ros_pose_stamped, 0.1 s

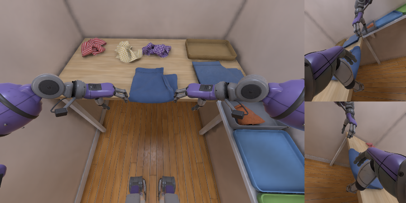R 399 -144 909, 9 22 -97, 43 87 23, 70, tips 15 4 124, 24 89 125, 6 89 125, -10 40 66. L 401 158 909, 7 -22 -97, -38 89 -23, 70, tips 15 -5 124, 24 -89 125, 6 -89 125, -10 -40 66. Base. Head 0 57. Camera 150 0 1314, 54 0 -84, 0 -100 0
right_pose: {position: {x: 0.3991, y: -0.1445, z: 0.9092}, orientation: {x: 0.222, y: 0.968, z: 0.116, w: 0.018}}
right_gripper: {position: 0.0697}
right_thumb: {thumb_x: 0.0150, thumb_y: 0.0044, thumb_z: 0.1244}
right_index: {index_x: 0.0238, index_y: 0.0891, index_z: 0.1252}
right_middle: {middle_x: 0.0062, middle_y: 0.0891, middle_z: 0.1255}
right_ring: {ring_x: -0.0099, ring_y: 0.0400, ring_z: 0.0661}
left_pose: {position: {x: 0.4013, y: 0.1576, z: 0.9090}, orientation: {x: -0.199, y: 0.973, z: -0.115, w: 0.014}}
left_gripper: {position: 0.0697}
left_thumb: {thumb_x: 0.0146, thumb_y: -0.0045, thumb_z: 0.1243}
left_index: {index_x: 0.0242, index_y: -0.0890, index_z: 0.1249}
left_middle: {middle_x: 0.0062, middle_y: -0.0894, middle_z: 0.1252}
left_ring: {ring_x: -0.0100, ring_y: -0.0403, ring_z: 0.0658}
base: {forward: 0.0000, left: 0.0000, turn_left: 0.000}
head: {pan: -0.001, tilt: 0.999}

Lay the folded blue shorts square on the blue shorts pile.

right_pose: {position: {x: 0.4240, y: -0.1402, z: 0.9116}, orientation: {x: 0.298, y: 0.950, z: 0.096, w: 0.024}}
right_gripper: {position: 0.0695}
right_thumb: {thumb_x: 0.0150, thumb_y: 0.0050, thumb_z: 0.1243}
right_index: {index_x: 0.0237, index_y: 0.0887, index_z: 0.1252}
right_middle: {middle_x: 0.0062, middle_y: 0.0889, middle_z: 0.1255}
right_ring: {ring_x: -0.0100, ring_y: 0.0400, ring_z: 0.0662}
left_pose: {position: {x: 0.4254, y: 0.1537, z: 0.9114}, orientation: {x: -0.267, y: 0.959, z: -0.096, w: 0.024}}
left_gripper: {position: 0.0701}
left_thumb: {thumb_x: 0.0146, thumb_y: -0.0043, thumb_z: 0.1242}
left_index: {index_x: 0.0242, index_y: -0.0892, index_z: 0.1249}
left_middle: {middle_x: 0.0061, middle_y: -0.0892, middle_z: 0.1252}
left_ring: {ring_x: -0.0100, ring_y: -0.0398, ring_z: 0.0659}
base: {forward: 0.0002, left: 0.0000, turn_left: 0.000}
